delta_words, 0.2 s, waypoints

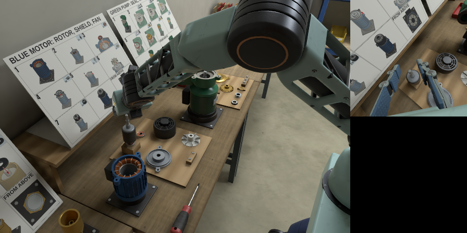R -164 533 727, -28 70 66, 92 0 39, 46. Camera 719, 0 61 79, 100 1 0

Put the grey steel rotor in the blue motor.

R left 1 down 23 near 1 tipaway 0
